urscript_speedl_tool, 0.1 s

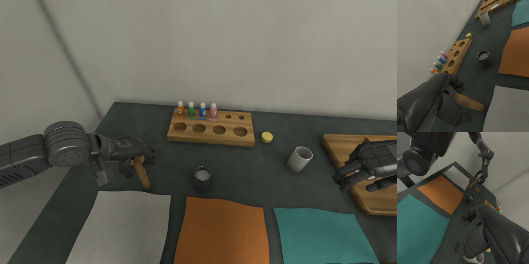R 365 383 185, 0 100 1, -99 0 12, 46, tips 15 16 124, 24 77 125, 6 77 126, -10 40 66, -22 39 59. L -173 475 284, 0 100 0, -71 0 -70, 48, tips 15 -15 124, 24 -78 125, 6 -78 125, -10 -40 66, -21 -39 60. Base. Head -11 46. Camera 594, 0 74 67, 100 -1 0

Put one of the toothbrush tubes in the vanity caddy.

speedl(in_tool([-0.009, 0.001, 0.010, 0.00, 0.00, 0.00]), a=5) # right
rq_move(133) # right
set_thumb([0.000, 0.000, 0.000]) # right
set_index([0.000, 0.000, 0.000]) # right
set_middle([0.000, 0.000, 0.000]) # right
set_ring([0.000, 0.000, 0.000]) # right
set_little([0.000, 0.000, 0.000]) # right
speedl(in_tool([-0.006, 0.007, -0.001, 0.00, 0.00, 0.00]), a=5) # left
rq_move(128) # left
set_thumb([0.000, 0.000, 0.000]) # left
set_index([0.000, 0.000, 0.000]) # left
set_middle([0.000, 0.000, 0.000]) # left
set_ring([0.000, 0.000, 0.000]) # left
set_little([0.000, 0.000, 0.000]) # left
set_base([0.000, 0.000, 0.00])
set_head([0.00, 0.00])
